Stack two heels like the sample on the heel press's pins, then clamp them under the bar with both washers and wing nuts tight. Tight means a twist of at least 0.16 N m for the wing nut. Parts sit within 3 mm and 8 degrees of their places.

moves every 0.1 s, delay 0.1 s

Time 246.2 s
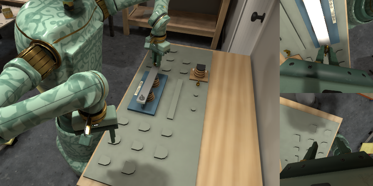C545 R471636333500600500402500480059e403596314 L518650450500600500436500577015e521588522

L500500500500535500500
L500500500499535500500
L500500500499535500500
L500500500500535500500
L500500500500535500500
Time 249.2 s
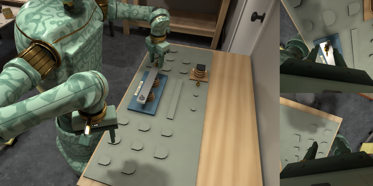C545 R471636333500600500402500480059e403596314 L519651450500600500565500424047e523620518

L500500501500499500500
L500499501500490500500
L500499500500478500500e501495501
L500500500500464500500e501491503
L499500500500454500500e502485505
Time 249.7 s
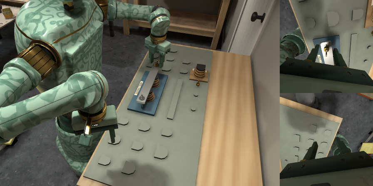C545 R471636333500600500402500480059e403596314 L519651450500600500580500440047e523619518

L499499501500450500500e501482506
L500499501500449500500e501482505
L500498500500449500500
L500499500500449500500
L500499500500449500500
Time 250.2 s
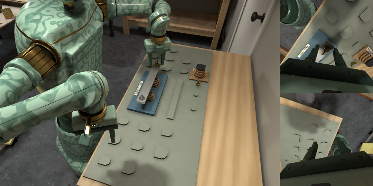C545 R471636333500600500402500480059e403596313 L519650450500600500596500529047e524610520

L499499501500449500500
L499499501500449500500
L499499500500449500500
L500500500500449500500
L500500500500449500500
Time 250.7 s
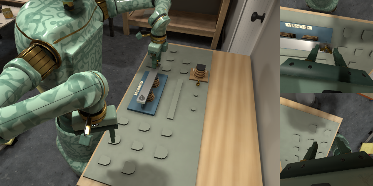C545 R471636333500600500402500480059e403596314 L518650450500600500532500595047e523599522

L499499500500449500500
L499499500500449500500
L500499500500448500500
L500499500500450500500
L500499500500460500500
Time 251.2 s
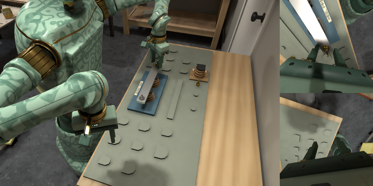C545 R471636333500600500402500480059e403596314 L518650450500600500440500580047e522590522

L500499501500471500500
L500499501500484500500
L499500500
L499500500
L500500500500501500461
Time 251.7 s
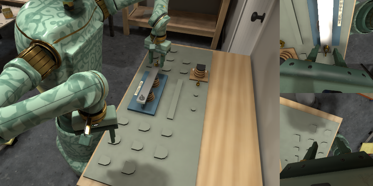C545 R471636333500600500402500480059e403596314 L518651449500600500416500554047e521585522

hold
L499499500500500500500
hold
hold
L500500501
hold
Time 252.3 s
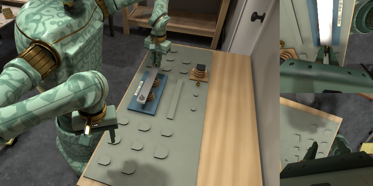C545 R471636333500600500402500480059e403596314 L518650449500600500416500554015e521585521

hold
L500500501500504500500
L500500500500509500500
L500500500500514500500
L500500500500517500500
L500500500500515500500
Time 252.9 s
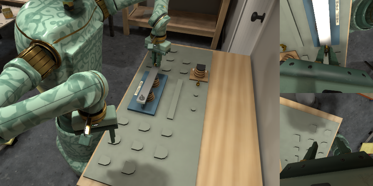C545 R471636333500600500402500480059e403596314 L518650449500600500423500564015e521587522

L500500500500510500500
L500500500500507499500
L500500500500506499500
L500500500500507500500
L500500500500507500500
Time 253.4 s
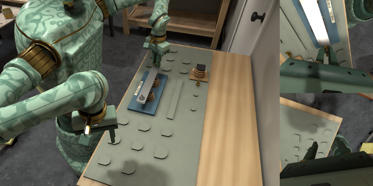C545 R471636333500600500402500480059e403596314 L518650450500600500436500577014e522588522

L500499500500507500500
L500499500500507500500
L500499500499507500500
L500500500500500500500
hold
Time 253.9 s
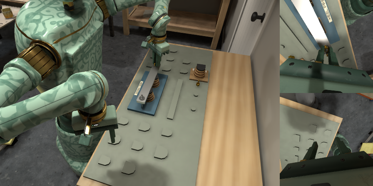C545 R471636333500600500402500480059e403596314 L518650450500600500447500585014e522590522

hold
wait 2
L499499500500500500500
L499499500500503500500
L499499500500506500500
L499500500500508500500
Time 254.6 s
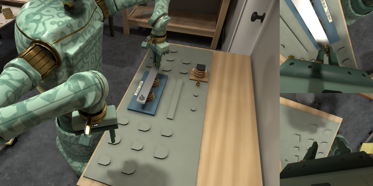C545 R471636333500600500402500480059e403596314 L518650450500600500445500584014e522589522

L499500500500509500500
L499500500500507500500
L499499500500504500500
L499499500500503500500
L499499500500504500500
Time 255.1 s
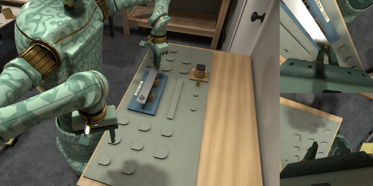C545 R471636333500600500402500480059e403596314 L518650450500600500456500590014e522591522

L499499500500504500500
L499499500500503500500
L499499500500503500500
L499499500500504500500
L499499500500504500500
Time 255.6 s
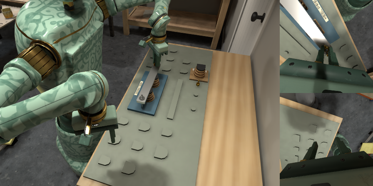C545 R471636333500600500402500480059e403596314 L518650450500600500461500592014e522591522

L499500500500503500500
L499500500500503500500
L499500500500504500500
hold
L499500500500503500500
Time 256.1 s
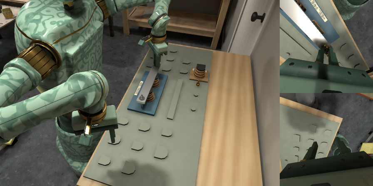C545 R471636333500600500402500480059e403596314 L518650450500600501466500594014e522592522

L499500500500504500500
L499500500500504500500
L499499500500499500500
hold
hold
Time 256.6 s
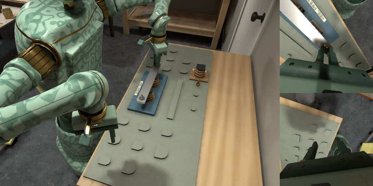C545 R471636333500600500402500480059e403596313 L518650450500600501468500595014e522592522

hold
hold
L500499500500500500518
hold
hold
hold
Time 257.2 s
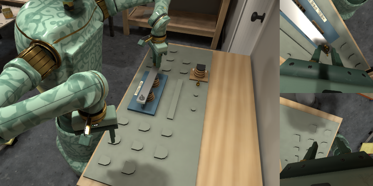C545 R471636333500600500402500480059e403596314 L518650450500600501467499595032e522592522

L499499501
L499495501
L500489500
L501483500
L505479499
L513479496500499500500
